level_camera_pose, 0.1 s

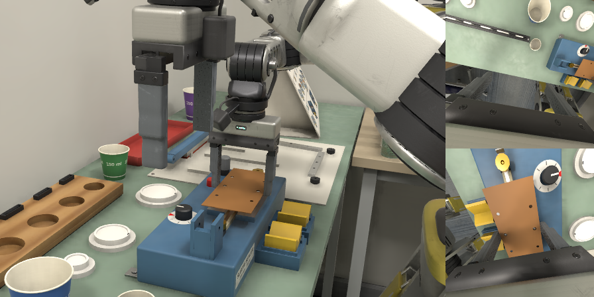R 46 342 828, 0 100 0, -95 0 31, 82. L -34 149 477, 0 100 0, 31 0 95, 110. Base. Camera 1261, 1 32 95, 100 -4 0
R512585457500600500405500531082 L492537369500600500531500595110 B500500500

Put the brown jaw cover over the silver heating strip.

R512586457500600500405500531078
